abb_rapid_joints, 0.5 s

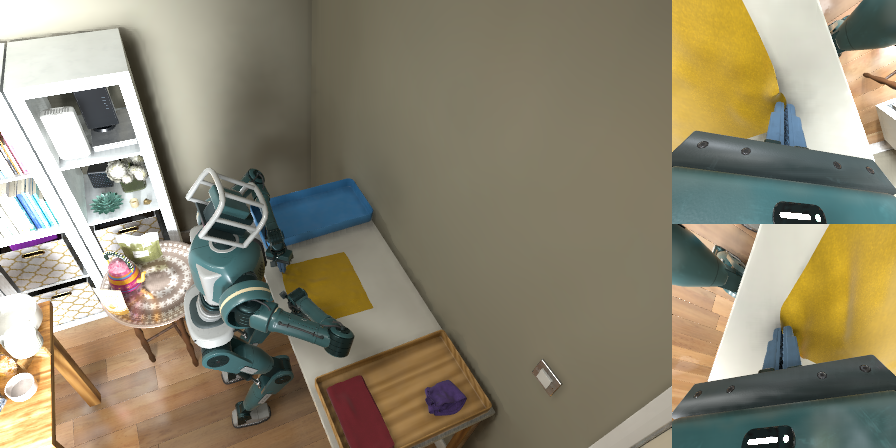R joints 84 40 -123 137 -129 67 -27, 263 -124 776, 10 9 -99, 72 68 13, 2. L joints 68 54 -106 138 -130 74 -41, 265 159 774, 8 -8 -99, -74 67 -12, 3. Torso joints 357. Base. Camera -37 -1085 2451, 27 62 -73, 93 -36 4
T_ROB_R: MoveAbsJ [83.7,40.3,-122.6,137.4,-129.0,66.5,-26.6], vmax, fine, tool0;
T_ROB_R: g_MoveTo 1.6;
T_ROB_L: MoveAbsJ [67.8,53.7,-106.4,138.2,-130.0,73.8,-40.9], vmax, fine, tool0;
T_ROB_L: g_MoveTo 2.8;
Set_torso [357.1];
Set_base [0.0,0.0,0.0];

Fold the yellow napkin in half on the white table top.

T_ROB_R: MoveAbsJ [89.6,39.5,-115.2,133.4,-111.2,71.1,-20.1], vmax, fine, tool0;
T_ROB_R: g_MoveTo 0.7;
T_ROB_L: MoveAbsJ [72.8,50.2,-98.5,134.5,-115.6,81.3,-29.9], vmax, fine, tool0;
T_ROB_L: g_MoveTo 0.0;
Set_torso [358.0];
